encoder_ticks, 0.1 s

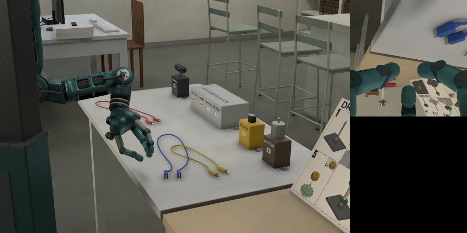R joints 59 -8 106 -40 -110 -3, 103 -328 945, -27 -68 -68, 68 -64 37, 26, tips 0 -21 153, 19 11 153, -18 11 153. Torso joints 836. Base. Camera -1158 -821 1538, 90 29 -34, 30 -95 0
2717,1960,3251,1592,799,2015,26,0,-21,153,19,11,153,-18,11,153,836,0,0,2048

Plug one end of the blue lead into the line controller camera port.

2723,1957,3254,1593,802,2011,25,0,-21,153,19,10,153,-19,10,153,836,24,1,2087
